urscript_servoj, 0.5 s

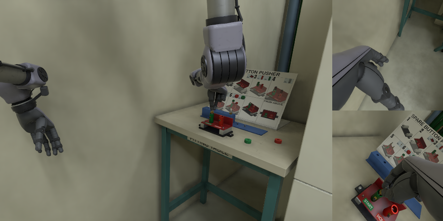R joints -6 8 87 -16 -45 42, 455 -374 973, 9 1 -100, 86 -50 8, 0, tips 15 41 124, 21 56 125, 5 49 125, -12 43 56, -28 40 51. L joints -39 6 114 21 -70 8, 129 230 934, -52 -32 -79, -84 1 54, 96, tips 15 12 123, 26 -105 124, 5 -106 125, -16 -106 122, -40 -102 103. Torso joints 730. Base. Camera -475 -109 1253, 95 -5 -30, -4 -100 1
servoj([-0.1008, 0.1412, 1.5165, -0.2830, -0.7921, 0.7399]) # right
rq_move(255) # right
set_thumb([0.015, 0.041, 0.124]) # right
set_index([0.021, 0.056, 0.125]) # right
set_middle([0.005, 0.049, 0.125]) # right
set_ring([-0.012, 0.043, 0.056]) # right
set_little([-0.028, 0.040, 0.051]) # right
servoj([-0.6729, 0.1020, 1.9883, 0.3643, -1.2204, 0.1353]) # left
rq_move(0) # left
set_thumb([0.015, 0.012, 0.123]) # left
set_index([0.026, -0.105, 0.124]) # left
set_middle([0.005, -0.106, 0.125]) # left
set_ring([-0.016, -0.106, 0.122]) # left
set_little([-0.040, -0.102, 0.103]) # left
set_torso([0.730])
set_base([0.000, 0.000, 0.0000])

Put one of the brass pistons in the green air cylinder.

servoj([-0.0965, 0.1375, 1.4974, -0.2909, -0.7769, 0.7459]) # right
set_thumb([0.017, 0.051, 0.120]) # right
set_index([0.020, 0.045, 0.121]) # right
set_ring([-0.012, 0.042, 0.056]) # right
set_little([-0.027, 0.040, 0.051]) # right
set_base([0.000, 0.000, 0.0001])
